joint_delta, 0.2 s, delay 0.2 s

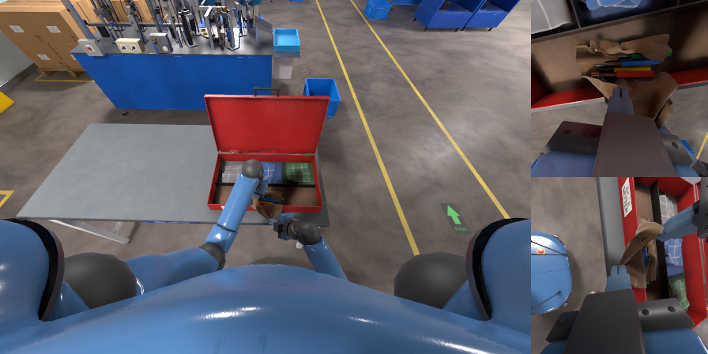R joints -25 -28 126 16 -60 -78, 343 -33 920, 44 47 -76, 86 3 52, 2. L joints -24 10 100 1 -109 2, 460 40 925, 2 -2 -100, -38 -92 1, 2. Torso joints 759. Base. Head 0 58. Camera 99 0 1671, 53 0 -85, 0 -100 0

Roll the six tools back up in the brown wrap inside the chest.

R499499500499501501498 L527462577510488420498
